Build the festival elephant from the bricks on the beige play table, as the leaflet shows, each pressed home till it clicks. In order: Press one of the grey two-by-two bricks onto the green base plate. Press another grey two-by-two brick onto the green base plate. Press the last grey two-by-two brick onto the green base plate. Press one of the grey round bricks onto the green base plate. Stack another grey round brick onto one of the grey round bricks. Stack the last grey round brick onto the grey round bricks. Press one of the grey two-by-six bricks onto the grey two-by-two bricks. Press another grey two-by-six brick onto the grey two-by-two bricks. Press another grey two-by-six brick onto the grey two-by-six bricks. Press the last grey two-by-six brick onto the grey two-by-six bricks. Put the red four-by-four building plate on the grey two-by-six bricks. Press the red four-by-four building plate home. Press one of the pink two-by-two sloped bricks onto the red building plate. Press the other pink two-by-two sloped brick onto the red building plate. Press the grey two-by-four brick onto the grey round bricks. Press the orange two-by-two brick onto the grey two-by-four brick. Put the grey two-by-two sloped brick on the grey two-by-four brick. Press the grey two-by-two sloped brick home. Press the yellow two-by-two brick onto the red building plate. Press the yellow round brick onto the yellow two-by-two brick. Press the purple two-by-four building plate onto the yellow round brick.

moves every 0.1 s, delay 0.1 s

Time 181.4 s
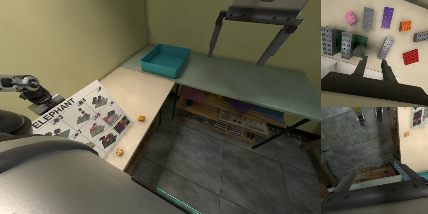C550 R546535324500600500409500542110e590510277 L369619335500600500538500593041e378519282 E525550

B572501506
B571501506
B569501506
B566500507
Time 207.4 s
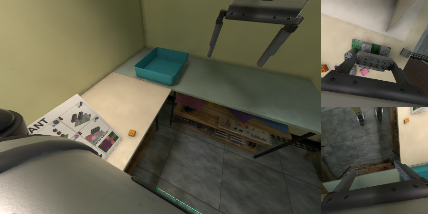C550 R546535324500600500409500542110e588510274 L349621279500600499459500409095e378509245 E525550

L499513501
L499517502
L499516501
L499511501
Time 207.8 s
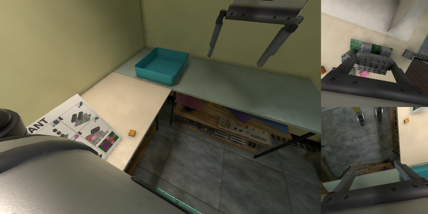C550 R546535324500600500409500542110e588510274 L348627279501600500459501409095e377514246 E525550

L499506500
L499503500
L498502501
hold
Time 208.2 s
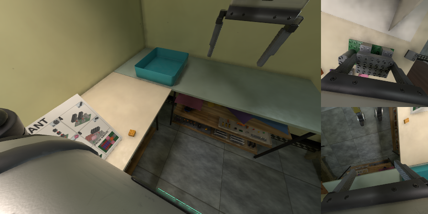C550 R546535324500600500409500542110e588510274 L348629279500600500460500409095e376515247 E525550

L499501500
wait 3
L500507500500500501500
L501513500
L501513500
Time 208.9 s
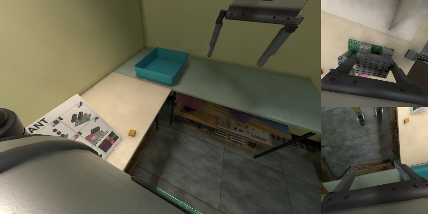C550 R546535324500600500409500542110e588510274 L347629280499600501460500409095e375516248 E525550

hold
hold
hold
hold
L501506500
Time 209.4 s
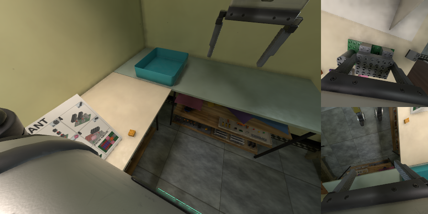C550 R546535324500600500409500542110e588510274 L347630280499600501460500409095e375516248 E525550

L500502500499500499514
L500501500499500499510
hold
hold
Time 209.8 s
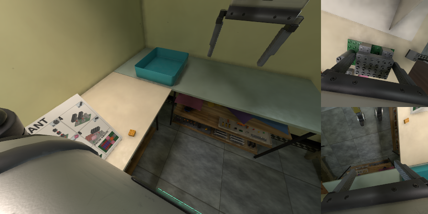C550 R546535324500600500409500542110e588510274 L348630279500600500459500409105e376516248 E525550

L501498500
L500490500
L501481502
L505481511500499500500e503487499
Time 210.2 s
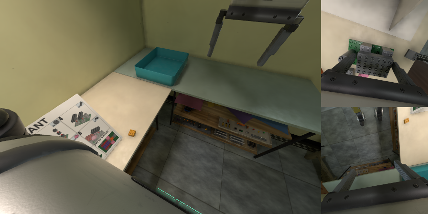C550 R546535324500600500409500542110e588510274 L348626280500600500460500409105e377513247 E525550

L510487523500497500478e501490509
L513493536500493500500e498494523
L516497546500489500500e497498532
L518498550500487500500
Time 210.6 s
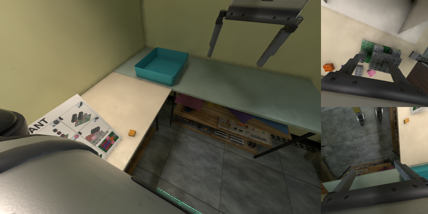C550 R546535324500600500409500542110e588510274 L353622294500600500469500405083e376510255 E525550

L518498550500486500500
L517499549500485500500
L517502549500485500500
L517504550501485500500
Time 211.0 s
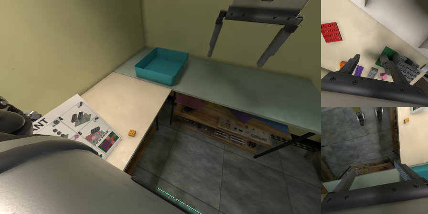C550 R546535324500600500409500542110e588510274 L360622315500600499489499401083e376513270 E525550

L517505550501485500500
L517505550500485500500
L517505549500485500500
L517507546501488500500
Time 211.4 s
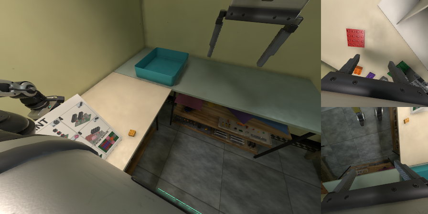C550 R546535324500600500409500542110e588510274 L368624336500600500512500401083e378521283 E525550

L516509541501491500500
L512510532500495500500
L508510523
L503511512
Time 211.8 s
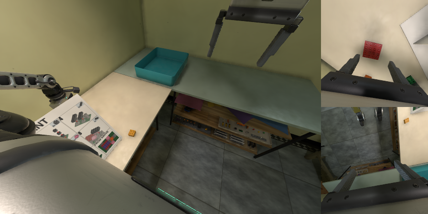C550 R546535324500600500409500542110e588510274 L373628350500600499520499402083e381530293 E525550

L501510505
L500506500
hold
hold
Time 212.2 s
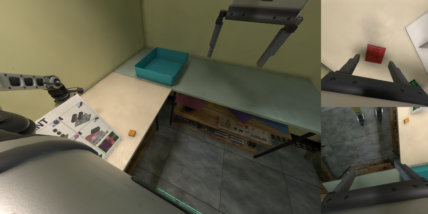C550 R546535324500600500409500542110e588510274 L373631351500600500520500402083e382532294 E525550

hold
hold
L501512500
L501523500500499500500
L501525501
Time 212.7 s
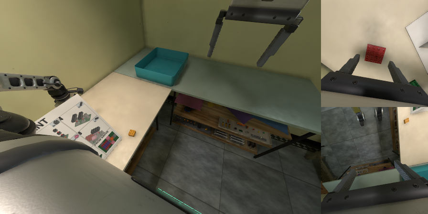C550 R546535324500600500409500542110e588510274 L374634351500600500520500402083e383535296 E525550

L500520501
L500514500
L501508499
L500503499
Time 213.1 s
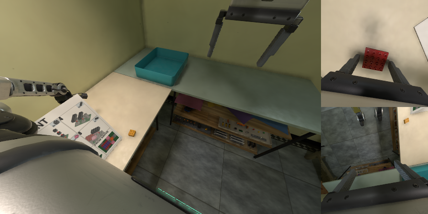C550 R546535324500600500409500542110e588510274 L374641351500600500521500402083e385538299 E525550

hold
hold
L500500500500500500460
L500500500500500500460
L500500500500500500460
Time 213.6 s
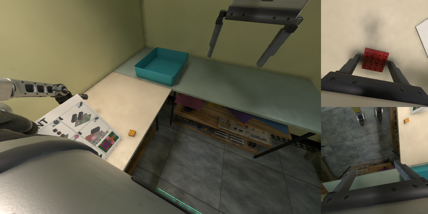C550 R546535324500600500409500542110e588510274 L374642351500600500521500402068e385538299 E525550

L500500500500500500490
L500500500500500500490
L500500500500500500490
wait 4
L500487500
L499475498
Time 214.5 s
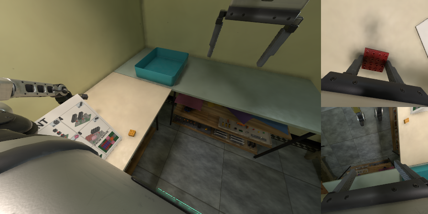C550 R546535324500600500409500542110e588510273 L374640351500600500521500402063e384537298 E525550

L495470490501498500500
L492472480500496500500
L486476469500491500500e487473472
L483479462500486500500
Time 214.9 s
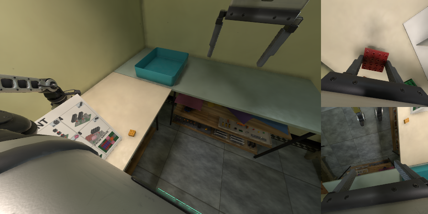C550 R546535324500600500409500542110e588510274 L370628343500600501528501404063e379526289 E525550

L483482458500482499500
L483485457499481500500
L483490457499481500500
L482494456500481500500
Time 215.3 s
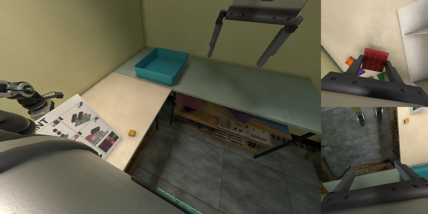C550 R546535324500600500409500542110e588510274 L363622325500600500552501415063e377515277 E525550

L481497456500481500500
L480498455500482500500e499489476
L480498455500482500500
L480498455500481499500
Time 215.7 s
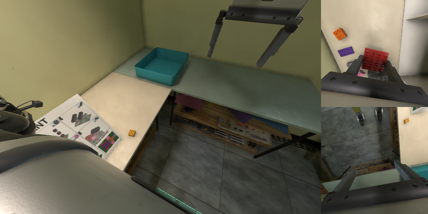C550 R546535324500600500409500542110e588510274 L355621306499600501574501432063e377509266 E525550

L481498455499481500500
L481498456499482500500
L483496458500485500500
L484495461500488500500
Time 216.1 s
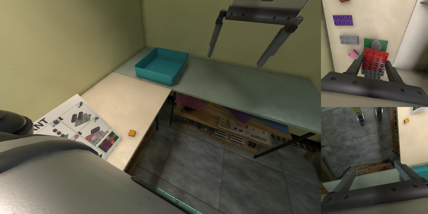C550 R546535324500600500409500542110e588510274 L347620287500600500589500454063e377507257 E525550

L486497467500493500500
L489501475
L494505487
L498508496
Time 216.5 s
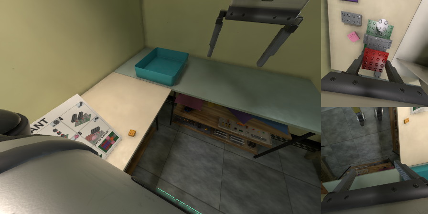C550 R546535324500600500409500542110e588510274 L342620277500600501591500459063e378508250 E525550

L499506500
hold
hold
hold
hold
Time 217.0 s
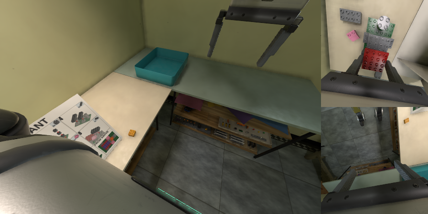C550 R546535324500600500409500542110e588510274 L342621277500600500591500459063e377509250 E525550

L501506502500499500500
L502510503
L502509503
L500505501
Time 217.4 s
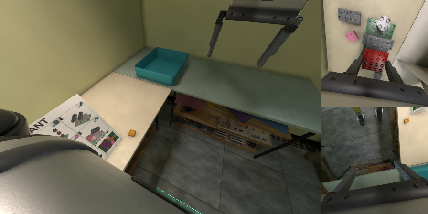C550 R546535324500600500409500542110e588510274 L343624277500600500592500460063e377511252 E525550

L500503500
hold
L500502500
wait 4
L500501500
L500500500
hold
L500501500
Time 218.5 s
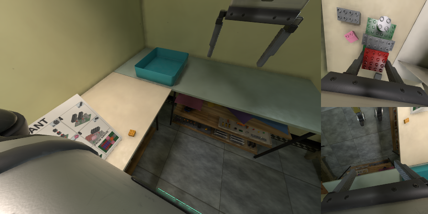C550 R546535324500600500409500542110e588510274 L343625277500600500592500460063e376511252 E525550

L500502500
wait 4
L500500500
L500499500
L500500500
L500501499
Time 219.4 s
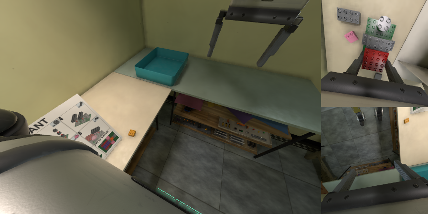C550 R546535324500600500409500542110e588510274 L343625277500600500592500460063e377511252 E525550

hold
L500501500
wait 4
L500502500
L501504500
L501507499
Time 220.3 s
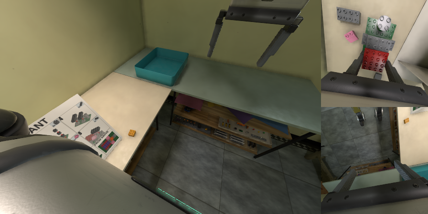C550 R546535324500600500409500542110e588510274 L343625277500600500592500460063e376511252 E525550

hold
hold
hold
L501504499
L501502499499500500514
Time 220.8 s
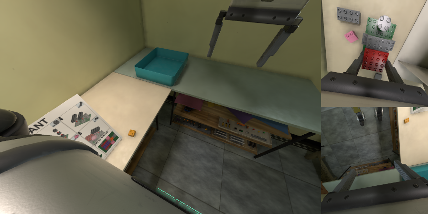C550 R546535324500600500409500542110e588510274 L342625277499600501592501460063e376511252 E525550

L501501499499500500509
hold
hold
hold
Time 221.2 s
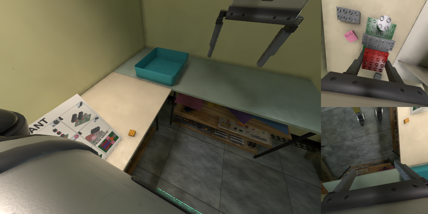C550 R546535324500600500409500542110e588510274 L343625277500600500592500460072e376511252 E525550

hold
L500498500500500500500
L500492500
L499486500
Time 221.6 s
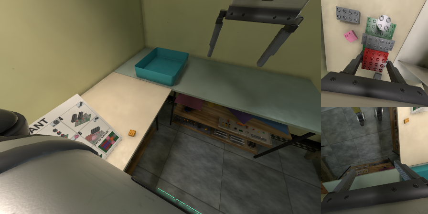C550 R546535324500600500409500542110e588510274 L343624277500600500592500460072e377510252 E525550

L500489500
hold
hold
hold
hold
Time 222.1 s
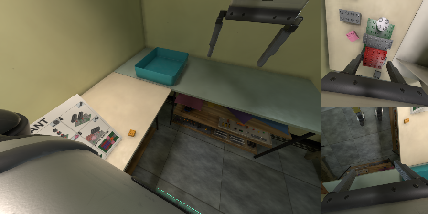C550 R546535324500600500409500542110e588510274 L343621277500600500592500460072e378508251 E525550

L499500500500500500460
L499500500500500500460
L500500500500500500460
L501500500500500500468
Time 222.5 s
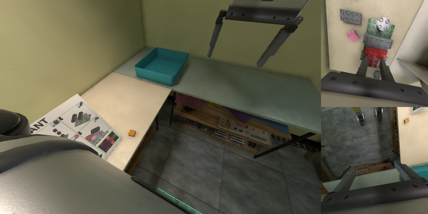C550 R546535324500600500409500542110e588510274 L343621277500600500592500460011e377508251 E525550

hold
hold
L499501500
L499504501
L499507501
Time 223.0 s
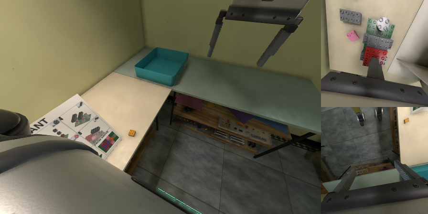C550 R546535324500600500409500542110e588510274 L343622277500600500592500460000e377508252 E525550

L499509501
L500510500
L500511500
L500513500
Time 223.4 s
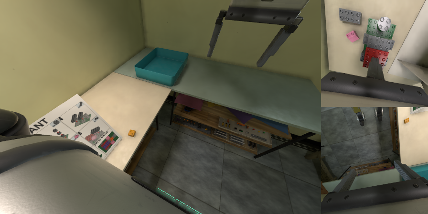C550 R546535324499600500409500542110e587510274 L342623277499600500592501460000e376510252 E525550

L500514501
L500515501
L500516501
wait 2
L500517501
L500518501
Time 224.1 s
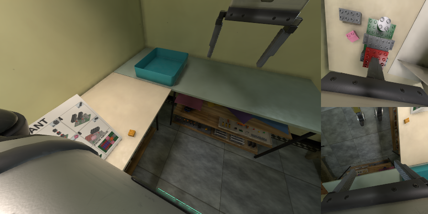C550 R546536324499600500409499542110e587510274 L341623278499600500592501460000e375511252 E525550

L500519501
L500518501
hold
hold
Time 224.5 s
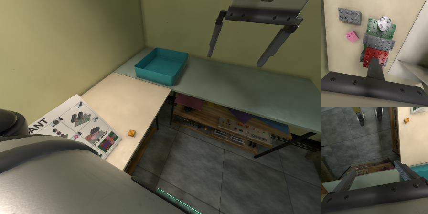C550 R546536324499600500409499542110e587510274 L341624278499600500592501460000e375511253 E525550

hold
L499507501
L498496502e502495496
L496489506500498500500
L494485509500496500540
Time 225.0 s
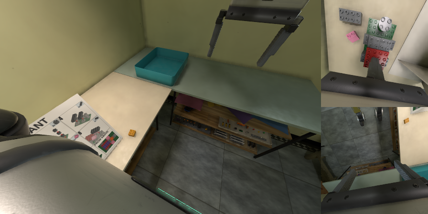C550 R546535323500600500409500542110e589510274 L342622278500600500592500461000e377509251 E525550

L491490512500491500540
L489498515500487500538
L487502516500484500500
L486501515500482501500
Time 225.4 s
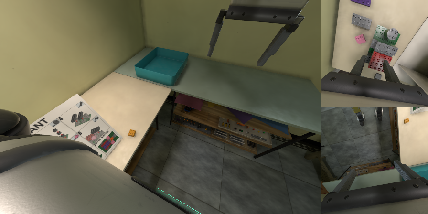C550 R546535324500600500409500542110e588510274 L337619284500600500597500477050e376511256 E525550

L486501514500482500500
L486502515500482500500
L486503515500482500500
L487505515500482501500
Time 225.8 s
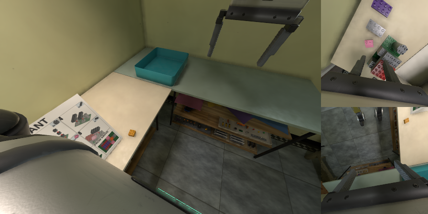C550 R546535324500600500409500542110e588510274 L331620290500600500600500504050e375515263 E525550

L487508513500483500500
L488512512500486500500
L492518510500491500500
L496521507500495501500
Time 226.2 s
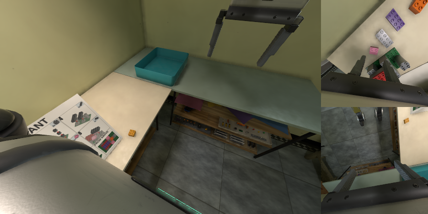C550 R546535324500600500409500542110e588510274 L327625295501600500597500525050e375523270 E525550

L498517504
L499511502
L500506500
hold
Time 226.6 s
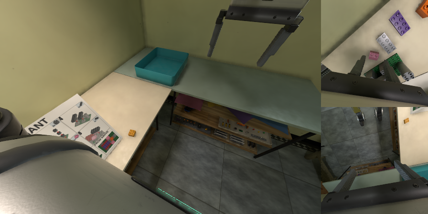C550 R546535324500600500409500542110e588510274 L326630297500600500596500527050e375528273 E525550

hold
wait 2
Re500500500 L499501501501501499500e497510482
L498505500e497523469
L498509498500499500500e498524477
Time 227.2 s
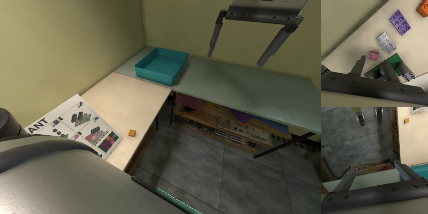C550 R546535324500600500409500542110e588510273 L326631297500600501597499526050e374532266 E525550

L498511498e501519489
L499514500e502525491
L500516499e504529488
L501513500e503522493
